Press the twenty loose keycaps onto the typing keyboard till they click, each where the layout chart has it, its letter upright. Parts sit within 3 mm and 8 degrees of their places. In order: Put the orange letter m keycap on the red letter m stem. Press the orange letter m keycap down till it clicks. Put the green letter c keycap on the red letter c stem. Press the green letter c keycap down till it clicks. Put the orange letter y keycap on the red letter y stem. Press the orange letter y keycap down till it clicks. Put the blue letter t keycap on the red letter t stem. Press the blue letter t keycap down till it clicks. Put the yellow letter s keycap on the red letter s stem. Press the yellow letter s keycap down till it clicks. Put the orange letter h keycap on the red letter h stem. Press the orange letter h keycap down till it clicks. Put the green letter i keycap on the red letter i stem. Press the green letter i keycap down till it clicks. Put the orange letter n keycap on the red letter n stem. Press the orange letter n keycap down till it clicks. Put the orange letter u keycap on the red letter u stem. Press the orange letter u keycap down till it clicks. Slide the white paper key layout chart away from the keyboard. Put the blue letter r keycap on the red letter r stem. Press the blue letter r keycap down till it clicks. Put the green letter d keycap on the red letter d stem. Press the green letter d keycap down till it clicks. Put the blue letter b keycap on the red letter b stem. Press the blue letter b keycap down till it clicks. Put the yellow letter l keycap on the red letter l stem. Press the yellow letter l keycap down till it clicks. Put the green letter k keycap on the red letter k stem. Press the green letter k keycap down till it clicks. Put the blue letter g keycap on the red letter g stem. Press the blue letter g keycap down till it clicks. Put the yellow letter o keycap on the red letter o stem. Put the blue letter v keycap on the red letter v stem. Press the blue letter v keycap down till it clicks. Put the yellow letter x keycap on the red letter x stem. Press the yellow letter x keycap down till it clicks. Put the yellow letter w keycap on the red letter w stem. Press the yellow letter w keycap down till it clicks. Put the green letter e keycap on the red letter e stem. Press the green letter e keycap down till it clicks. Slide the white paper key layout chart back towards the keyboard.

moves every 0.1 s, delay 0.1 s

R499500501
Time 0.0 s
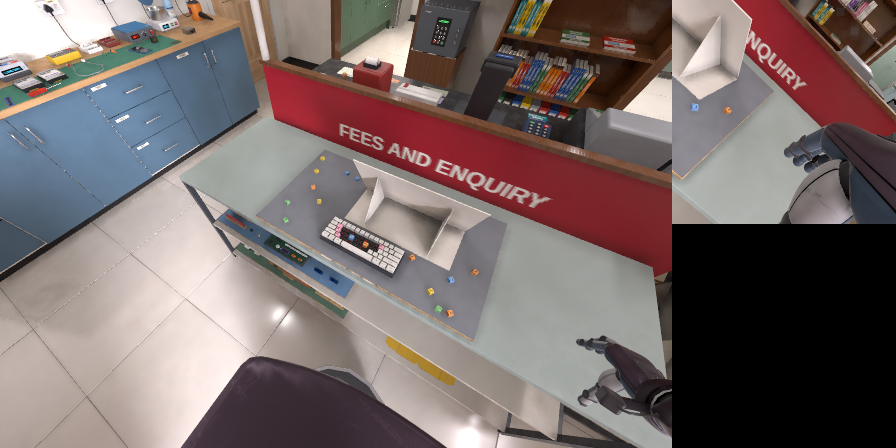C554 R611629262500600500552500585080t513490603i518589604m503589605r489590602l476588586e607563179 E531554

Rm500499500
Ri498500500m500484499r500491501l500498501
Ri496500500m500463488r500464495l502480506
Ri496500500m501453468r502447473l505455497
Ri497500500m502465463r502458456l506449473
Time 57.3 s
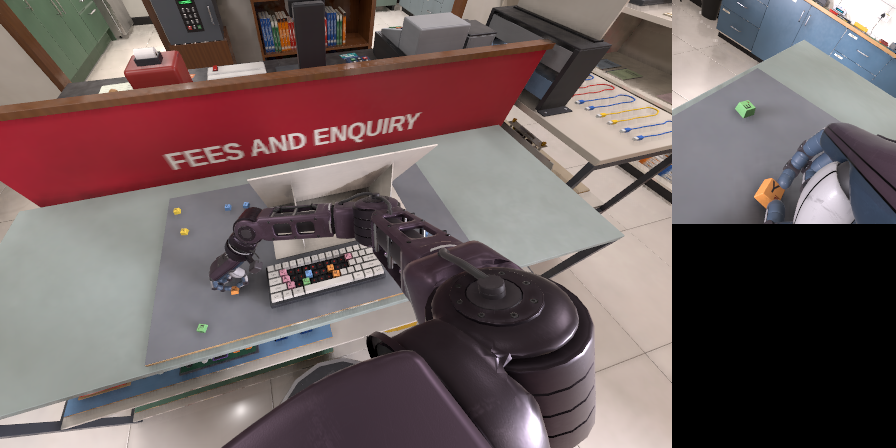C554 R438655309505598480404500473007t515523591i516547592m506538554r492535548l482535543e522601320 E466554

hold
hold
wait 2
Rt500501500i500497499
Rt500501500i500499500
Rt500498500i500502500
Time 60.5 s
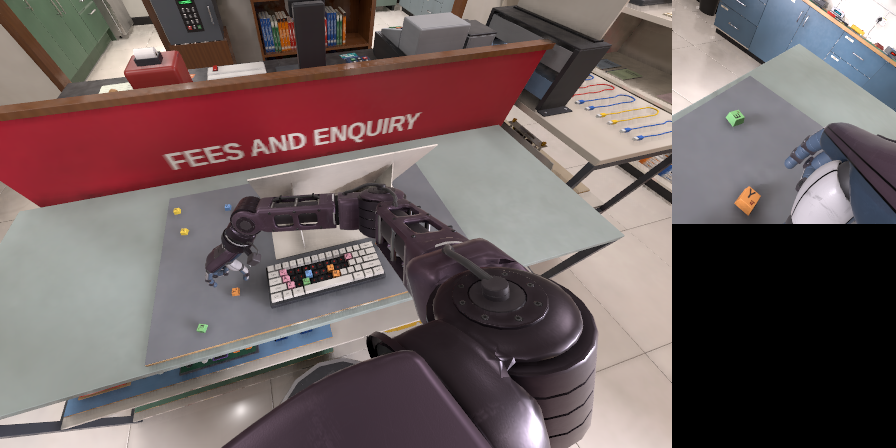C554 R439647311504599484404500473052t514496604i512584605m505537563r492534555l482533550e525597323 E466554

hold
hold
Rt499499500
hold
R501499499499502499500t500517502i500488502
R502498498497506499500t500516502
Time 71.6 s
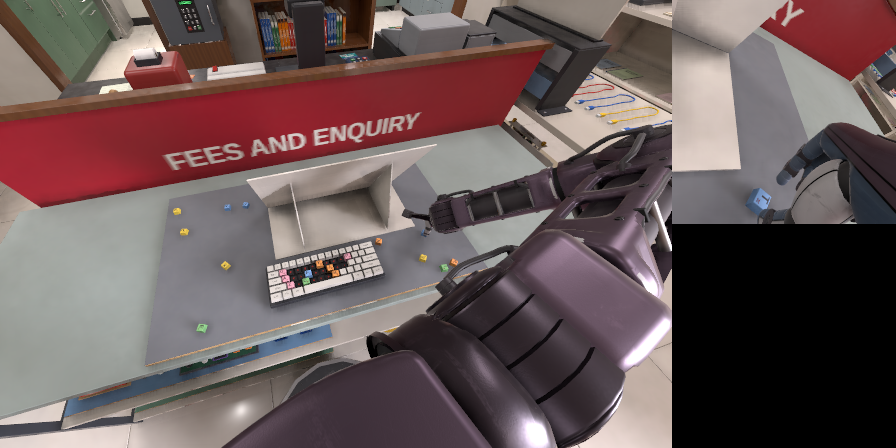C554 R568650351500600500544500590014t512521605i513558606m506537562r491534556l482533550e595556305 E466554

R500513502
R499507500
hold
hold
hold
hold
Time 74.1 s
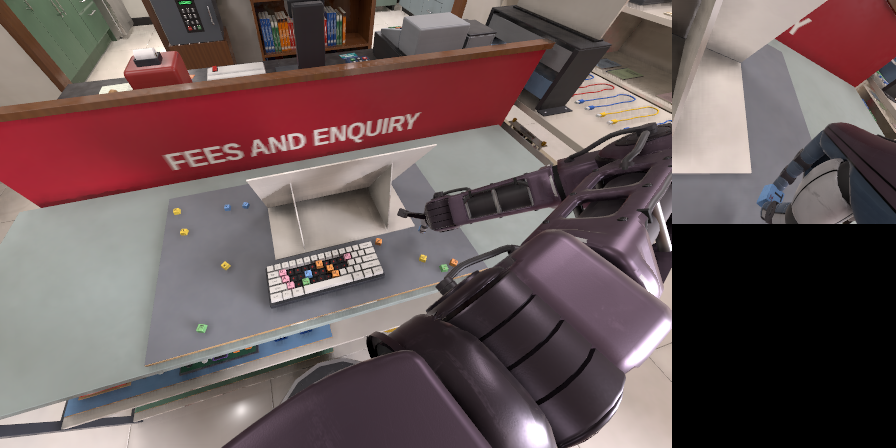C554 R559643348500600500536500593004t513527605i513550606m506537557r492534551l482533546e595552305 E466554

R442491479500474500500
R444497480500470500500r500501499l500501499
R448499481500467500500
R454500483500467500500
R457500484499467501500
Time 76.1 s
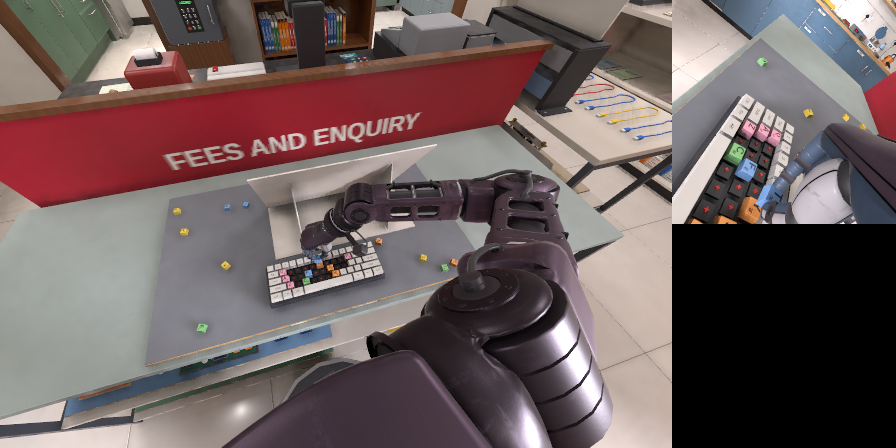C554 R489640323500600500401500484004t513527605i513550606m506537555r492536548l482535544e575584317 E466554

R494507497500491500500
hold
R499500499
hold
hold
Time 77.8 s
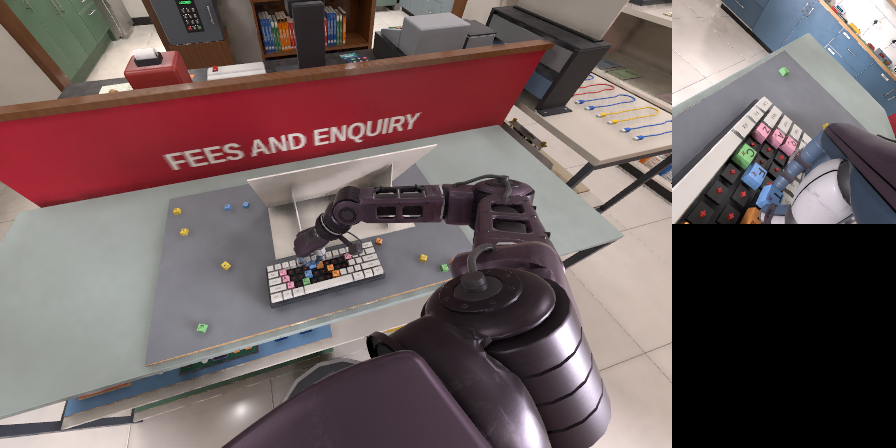C554 R488645322501600500403501475009t513523605i513553606m506537555r492536548l482535544e572586318 E466554

R508494501502500492500t500498500r500500503l500498505
R509494501502500490500t500501500i500501500m500500505r500500503
R506496501502500493500i500499500r500498503
Rm499500503r500498503
R500500499r500499503l501500501
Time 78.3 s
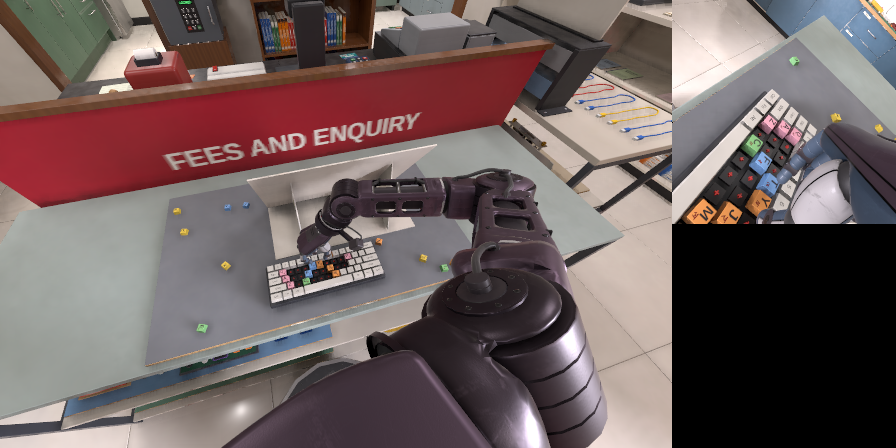C554 R492642323514599503404514476015t513520605i513559605m506537561r492534553l482533549e572584319 E466554

Rl501500501
Rm500500501
hold
R499500499
R499500498
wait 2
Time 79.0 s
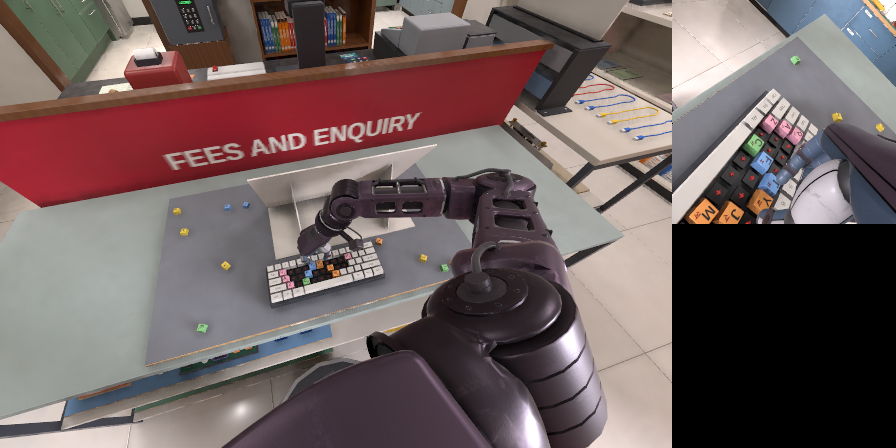C554 R492642323514599503404514476014t513521605i513558605m505537562r492534555l482533550e572585319 E466554

hold
R500507500
R500513500
R499510499
R500504499
hold
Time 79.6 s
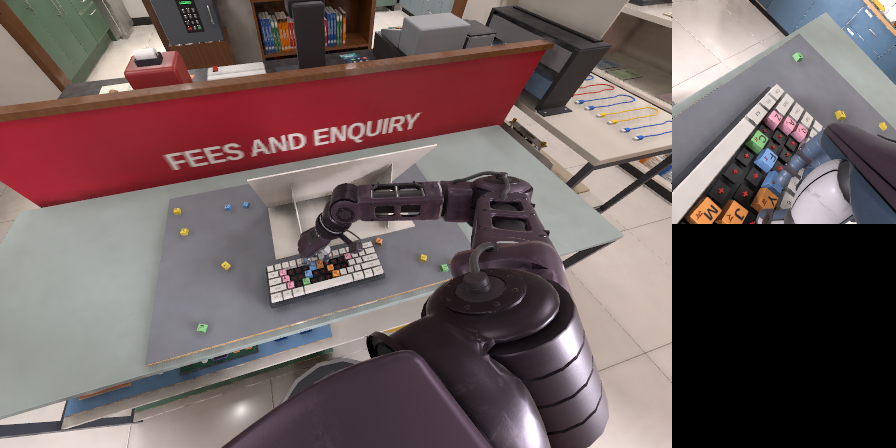C554 R491645323513599504404513476013t513521605i513556605m505537562r492534555l482533550e571586319 E466554

Ri499502501
R502502499500499499500
R505494500500497499500i499503501
R510486501500495499500
R520483502500489501500i500501500
R530486502500484502500i501499500
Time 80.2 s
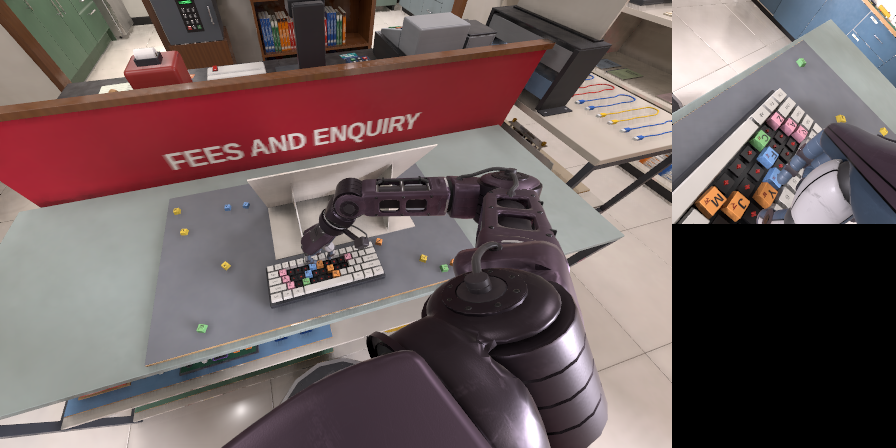C554 R496641323512599505407513467015t513520605i512559606m505537562r492534555l482533550e575581318 E466554

R537492503499483501500
R541497504499484501500i500499500
R546500504498486501500
R551500504497488501500
R557500503497489501500
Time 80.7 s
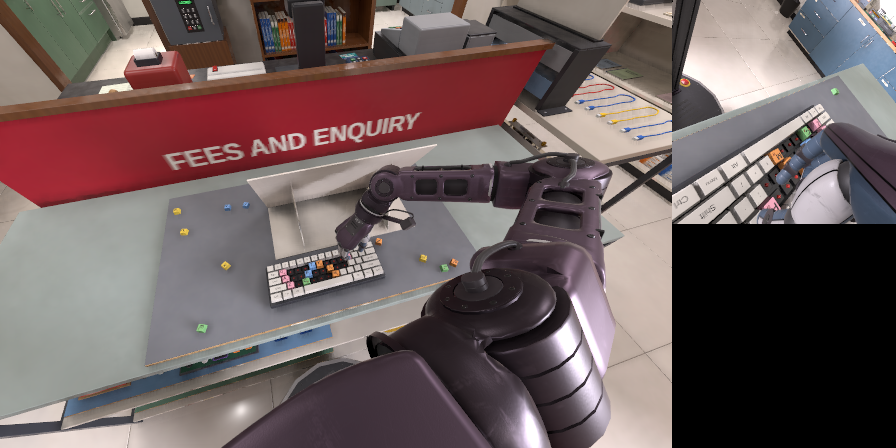C554 R520639326508600505419509442014t513521605i513558606m505537562r492534555l482533550e588569311 E466554

R558500501497489500500
R556501501497487500500
R554502501497484501500
R549504504498480501500
R546507507498478502500
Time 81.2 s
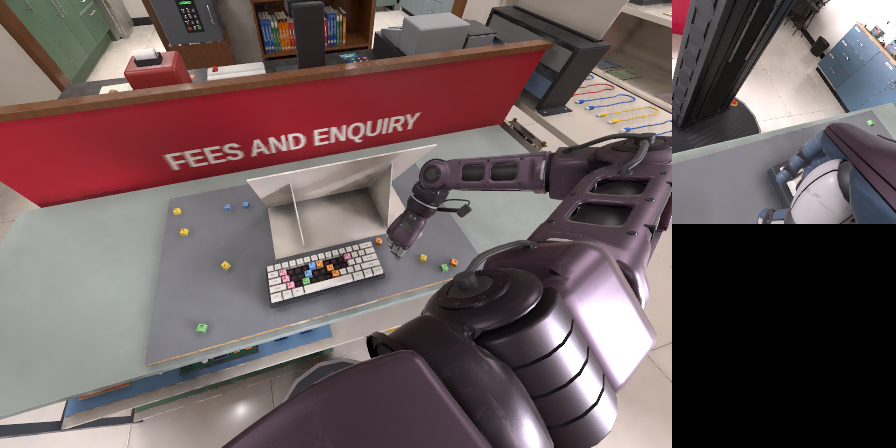C554 R550640327505600502437504422014t513521605i513558606m505537562r492534555l482533550e595557305 E466554

R537512510498478502500
R528515511498480502500
R517514509499487501500
R506511504500494500500
R500507501
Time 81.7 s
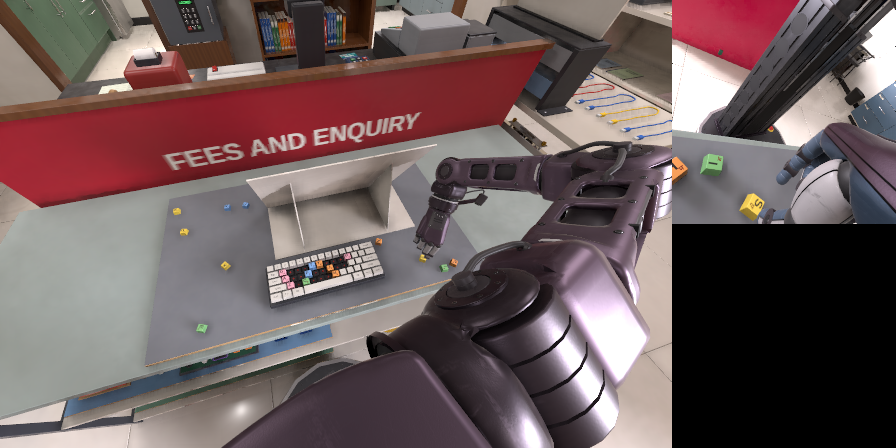C554 R563646331500600500461500408014t513521605i513558606m505537562r492534555l482533550e593563307 E466554

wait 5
R499499500
hold
hold
R499500500
hold
R499501500
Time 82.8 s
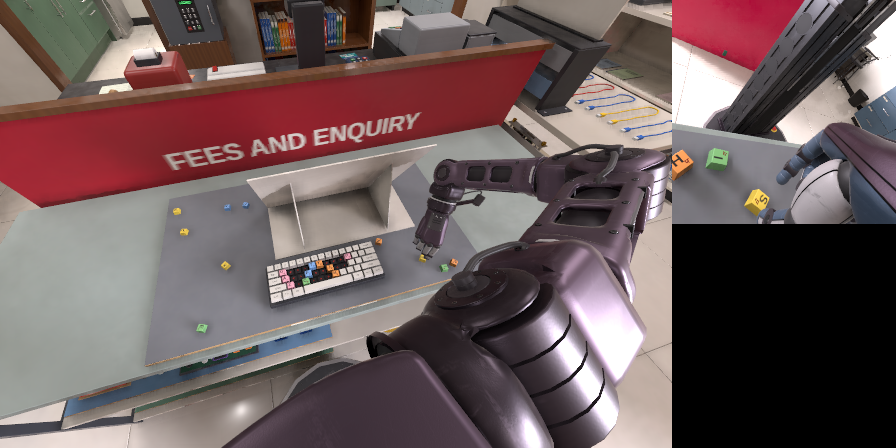C554 R563647331501600500462500408014t513521605i513558606m505537562r492534555l482533550e593564307 E466554

R499508498
R498516497
R498517497500499501500
R498514497
R499508498
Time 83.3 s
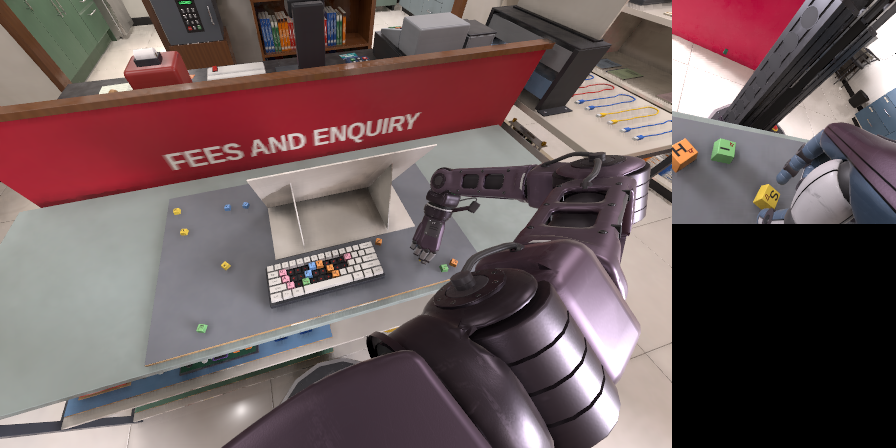C554 R562654330500600500462499407014t513521605i513558606m505537562r492534555l482533550e591568308 E466554

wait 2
R499499499
Rt500506500i500493500
hold
Rt500506500i501493500
Rt500506500i501493500
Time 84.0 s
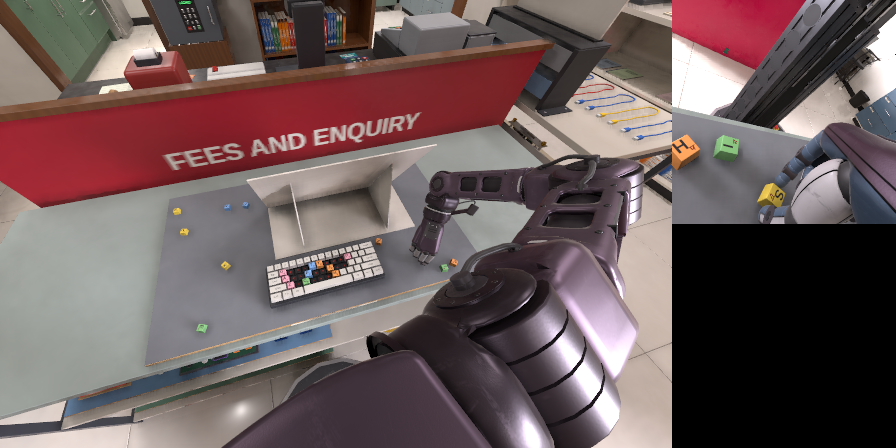C554 R562654330500600500463500407007t513525605i513553606m505537562r492534555l482533550e591568308 E466554

R499498500t500502499i500497499
R499493500500501500500t500506498i501493497m500500499r500500499l500500499
R497486499500502500500t500508497i501491496m500500497r500500497l500500498
R490476497500505500500t501510497
R480471496500509500500i501492498m500500497l501500498
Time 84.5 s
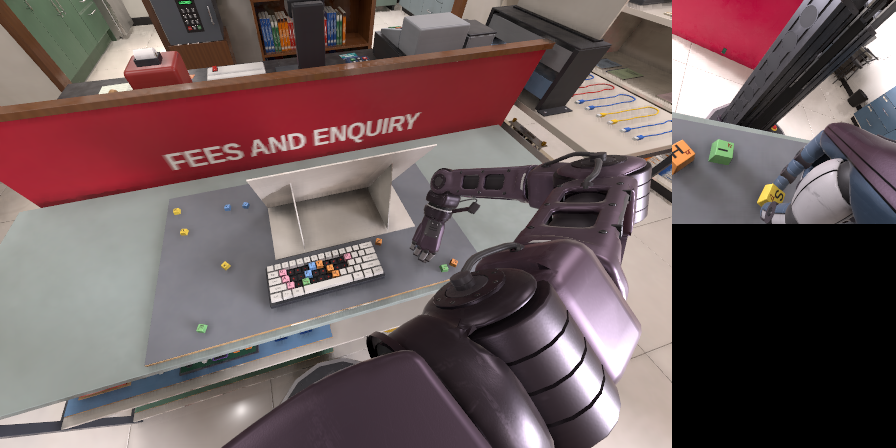C554 R561650330500600500460500408005t512526605i513550605m505537561r492534554l482533548e593564307 E466554

R467474494500516500500t501509498m500500497r500500498l501501498
R457482491500521500500r500500498
R448489490500524500500
R442493489500525500500m500500497r500500498l500500498
R441496488500523501500
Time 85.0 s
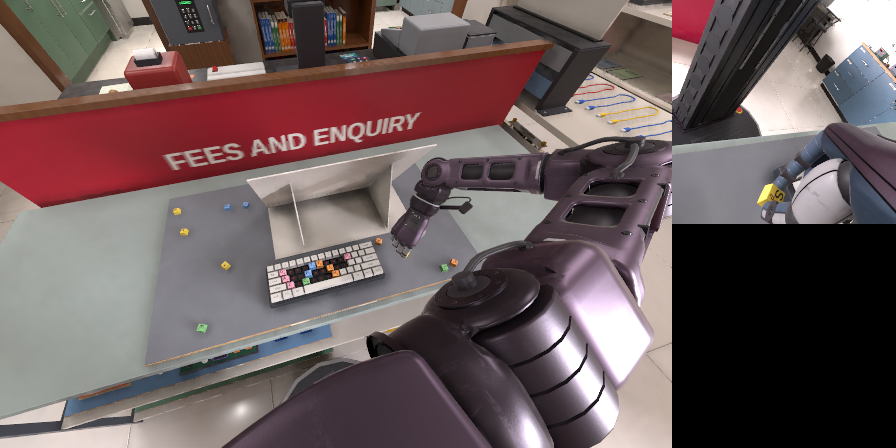C554 R540640326501600500431501427004t513527605i513551606m505537557r492534551l483533546e593561307 E466554

R443498489500521501500
R446499490500518501500
R449500490500515501500m500500499r499501499l500501499e485519512
R451500490500513501500
R452500490500512500500
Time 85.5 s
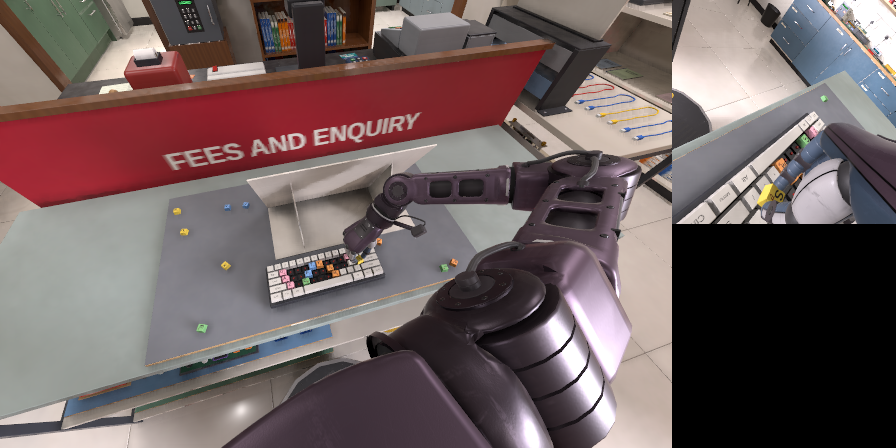C554 R512639321500600500411500454004t513527605i513551606m505537555r492534549l482534544e586571312 E466554

R452500490500510500500
R451500490501509501500
R447501489501508501500
R446503489500507500500
R459508492500505500500
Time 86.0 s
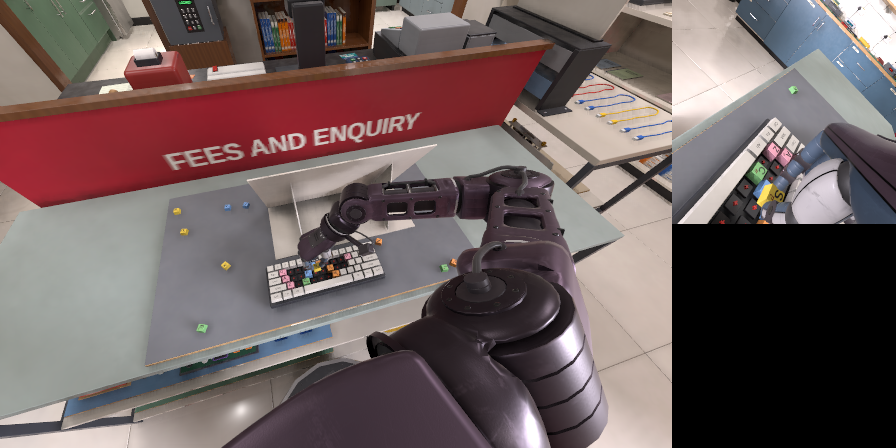C554 R485639316500600500405500470004t513527605i513551606m505537554r491535549l482534544e569587320 E466554

R477510495500503500500
R491507497
R498503498
hold
hold
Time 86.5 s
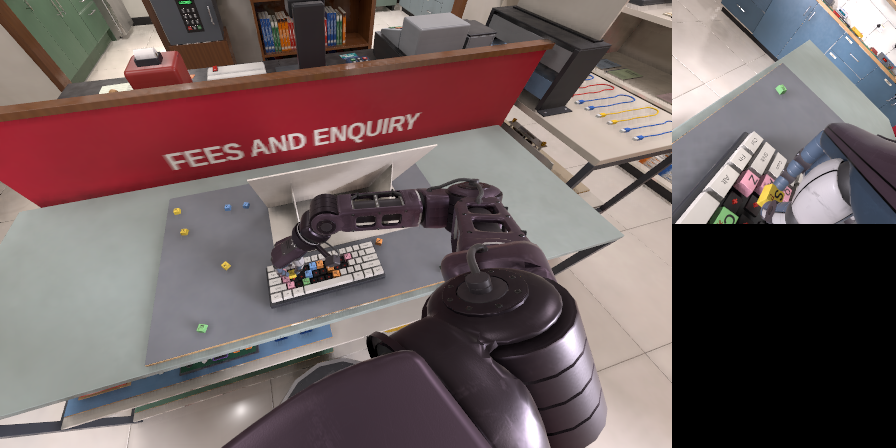C554 R476643314500600500403500474004t513527605i513551606m505537554r491535549l482534544e563591320 E466554

hold
hold
R500499499
hold
R500500499
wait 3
R499505499
R499510499
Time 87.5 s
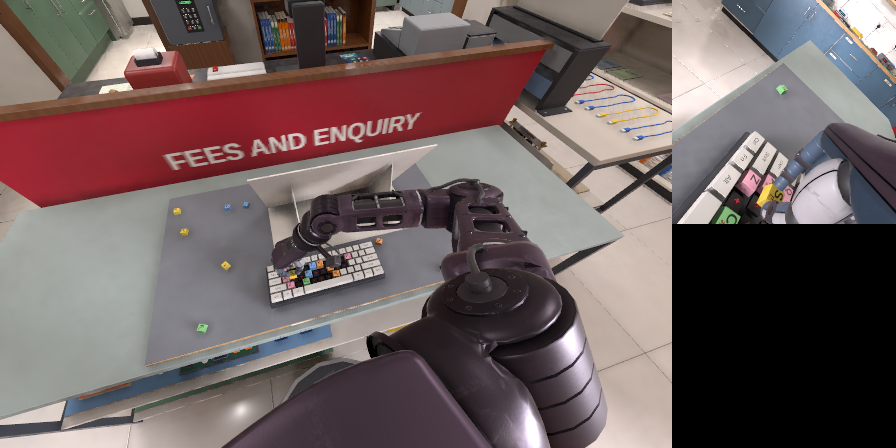C554 R476643314500600500404500474004t513527605i513551606m505537554r491535549l482534544e563592320 E466554

hold
R500502499
hold
hold
Rt502506498i501494498r500501499
R499499499t500502499i500498499r500501500
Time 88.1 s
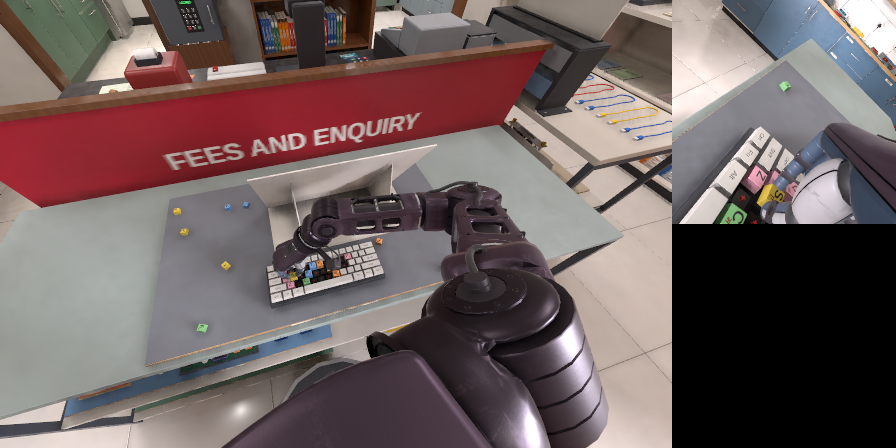C554 R476645314500600500404500474004t513527605i513551606m505537554r491535549l482534544e563592320 E466554

R499498499t500499500i500501500r500499500
R499497500t500497500i500503500r500499500
R502496500501500498500t500495500i500505500
R505494501502500495500t500494500i500507500m500500504r500500502l500499502
R508494502503500491500t500497500i500505500r500500505l500499504
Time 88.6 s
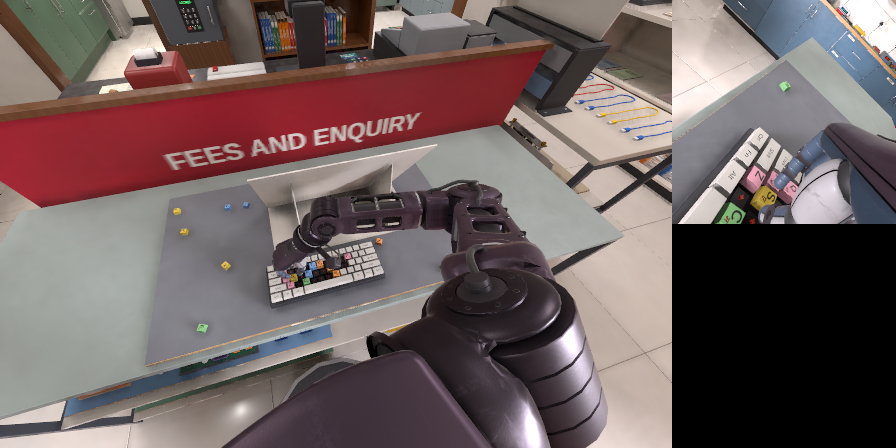C554 R477644314504600501404504474012t513522605i513556606m505537555r491534549l482534544e563591320 E466554

R509495502503500490500m500500503l500499504
R506497501502500493500m500500502r500500503
Ri500499500m500500502r500500502
R500499499r500500502l500500501
Rm500500502l500500501
R499501499m500500502l500500501
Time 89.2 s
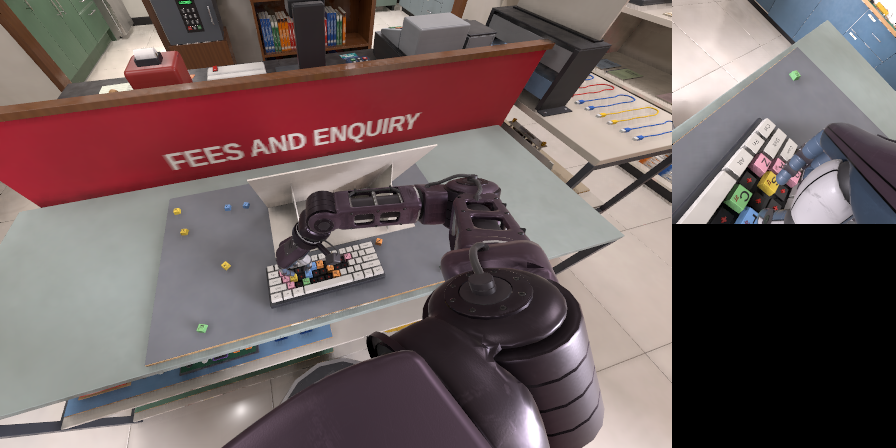C554 R480642315513599504404514474014t513521605i513558606m505537560r491534555l482533549e562590322 E466554

R499506498l501500501
R500511498m500500502
R500509498
hold
hold
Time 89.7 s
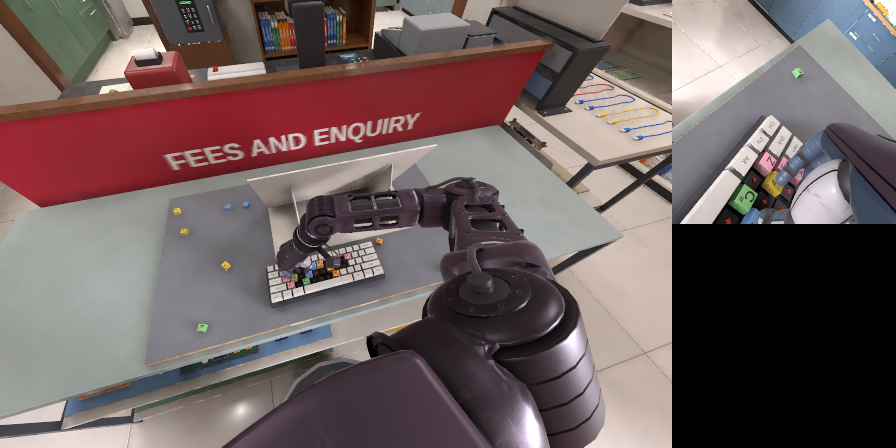C554 R480645315513599504404513474013t513521605i513557605m505537562r491534555l482533550e562591321 E466554

Ri500502500
R502500500500501499500
R506493501500503499500
R512484504500508499500
R527481510500519499500
R543483515500528499500
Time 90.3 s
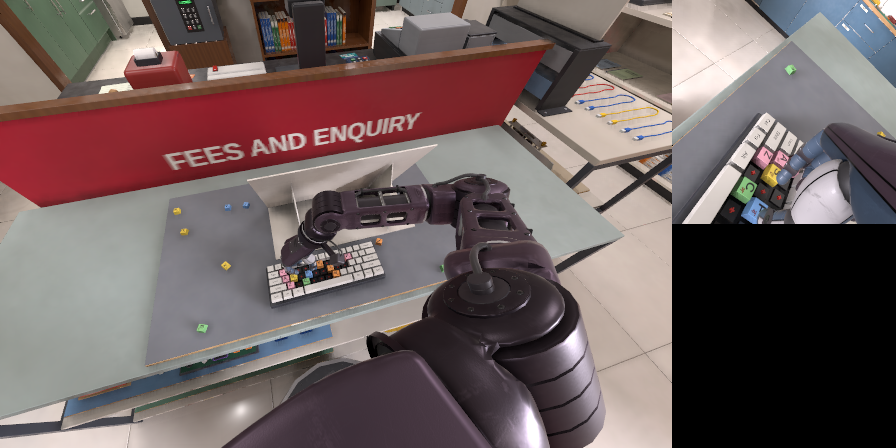C554 R487640317515599502402515489014t513520605i513558605m505537563r491534555l482533550e569586320 E466554

R551489517501533499500
R553493518501534499500
R555495518501534498500
R557496518502534498500
R557496517503533498500
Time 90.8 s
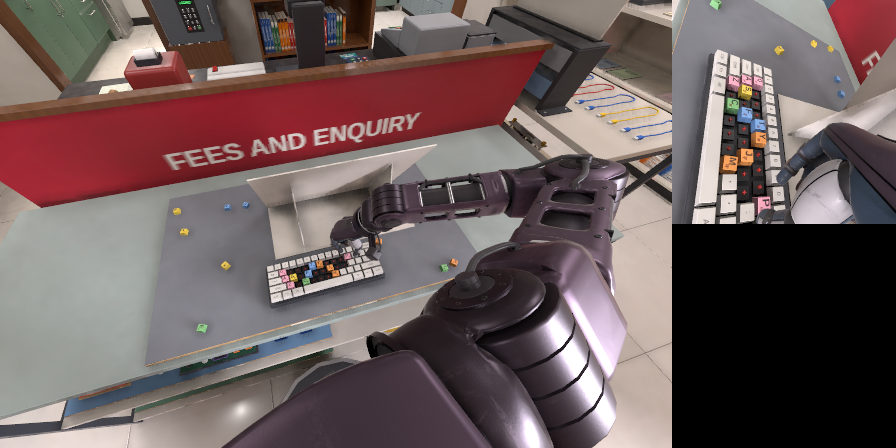C554 R516636327515599494414516549014t513520605i513558605m505537563r491534555l482533550e592565308 E466554

R556495516503533497500
R556495514503534496500
R556496511503534496500e511468480
R554496507503534496500
R552497503503534495500
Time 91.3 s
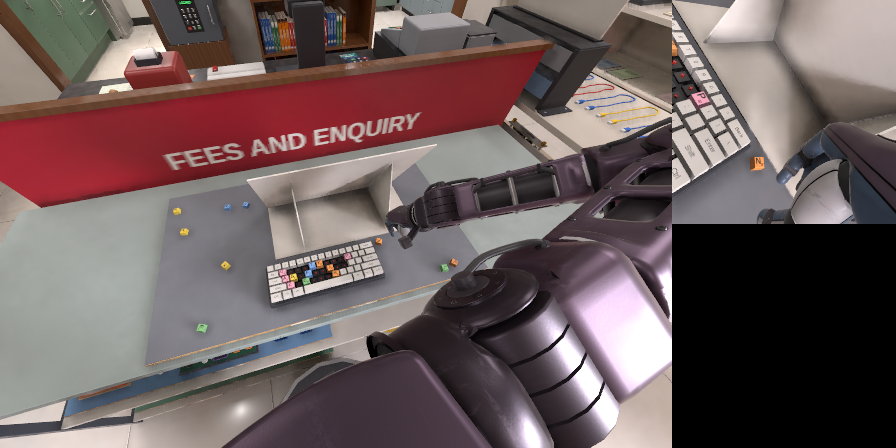C554 R547633333516598490461516591014t513520605i513558605m505537563r491534555l482533550e599544298 E466554

R550500500503534495500
R547503497504534495500
R541508494504533494500
R536513491505532493500
R530520490506530492500
